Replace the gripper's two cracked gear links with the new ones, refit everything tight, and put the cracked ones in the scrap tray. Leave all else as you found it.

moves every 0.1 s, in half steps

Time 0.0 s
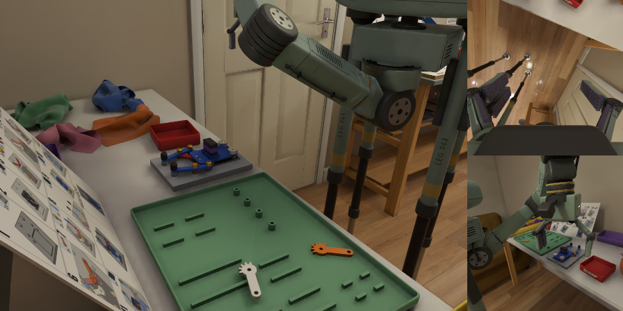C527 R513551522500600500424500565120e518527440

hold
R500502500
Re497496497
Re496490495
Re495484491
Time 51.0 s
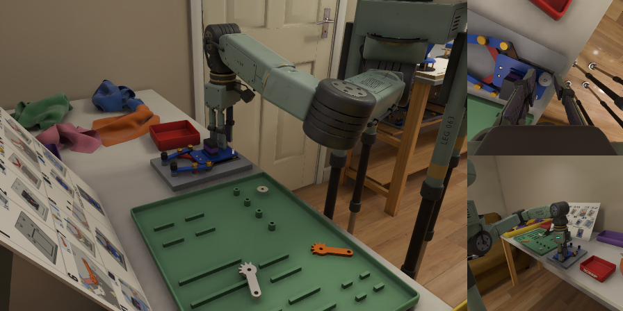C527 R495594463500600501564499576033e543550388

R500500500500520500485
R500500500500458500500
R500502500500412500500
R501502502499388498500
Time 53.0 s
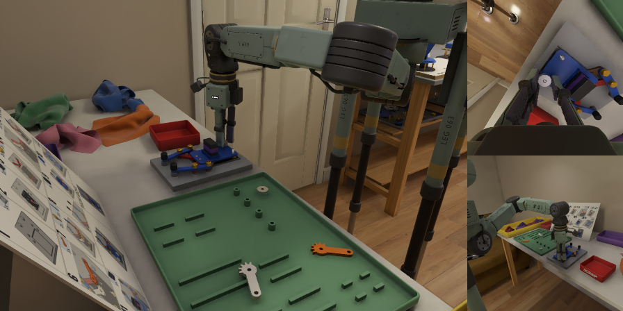C527 R495594463499600500470500405022e549527390

R506500498500384497500e500506497
R506500500500384497500e500500500
R506500500499382498500e499504498
R506500500499382498500
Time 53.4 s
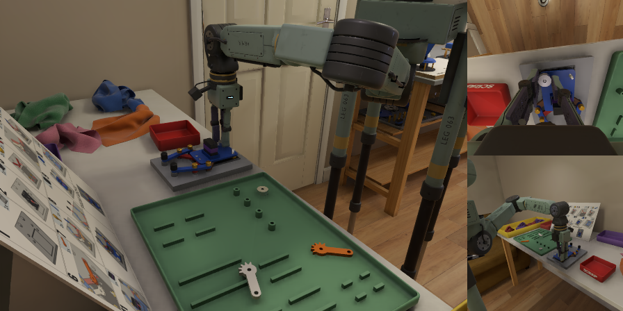C527 R495594463500600500550500413022e549527390

R504500499500382497500e500500500
R504500499502382499500e502504499
R504500499500382500500
R506500500499382498500e506466510
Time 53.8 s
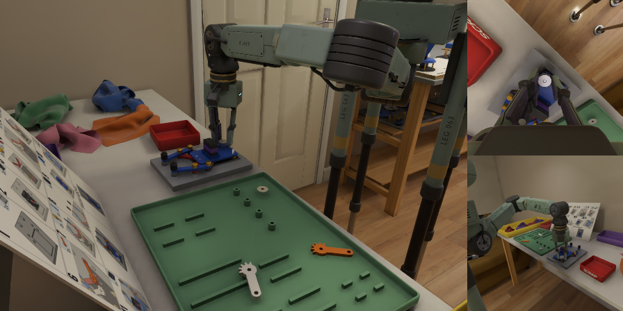C527 R495594463500600500598500480022e549526390

R506500500499392498500
R504500499500432497500
R504500499500474497500
hold
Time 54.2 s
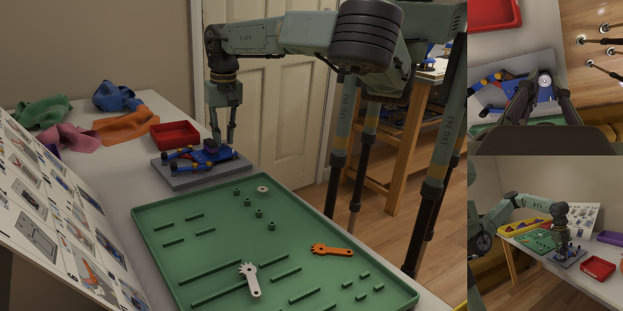C527 R495594463500600500595500531022e551520392

R504500499499500498500
hold
hold
R500500500500500500500
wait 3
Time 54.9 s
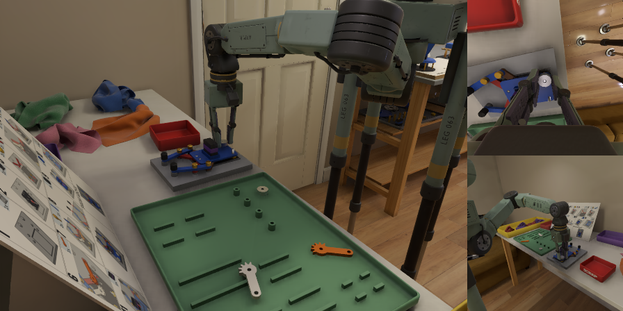C527 R495594463500600500595500532022e550520392

R502500499500548500514
R503500497500594500510
R503500497499616498500
R499500498500618500500e488544489
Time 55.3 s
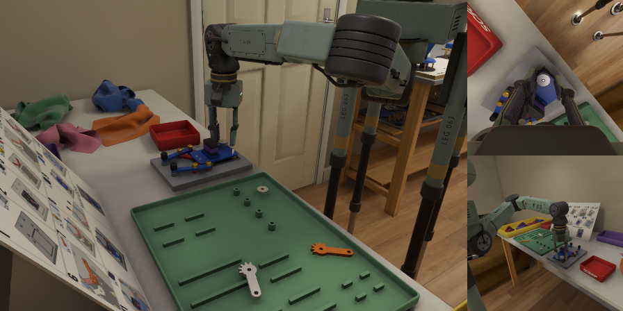C527 R495594462500600500595500469032e550525390

R498500501500616500500
R500500500500616500500
R500500500500618500500
R499500498500616500500e490538495
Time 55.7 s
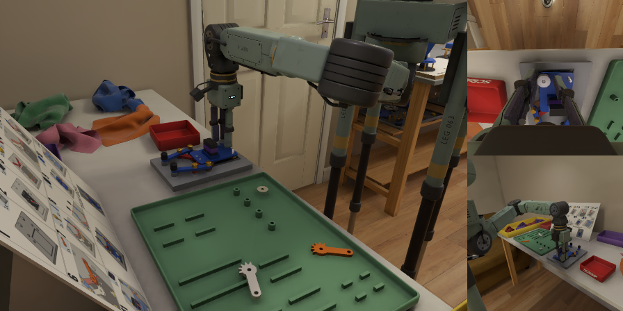C527 R495594462500600500541500409032e548533389

R499500498500614500500
R500502500500616500500
R500500500498616501500
R501500502500616500500
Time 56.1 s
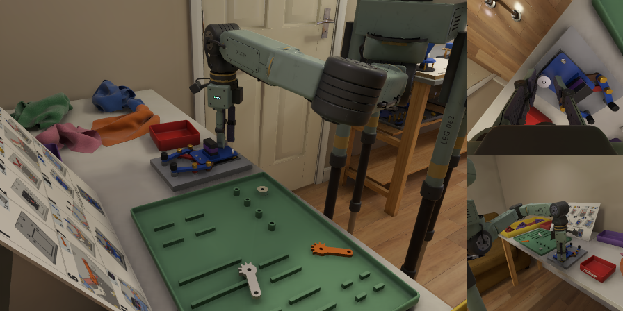C527 R495594462500600500461500408032e546540388

R501500502500616500500e492534499
R498500501500618500500
R497500500500618500500
R499500498500618500500e498502501
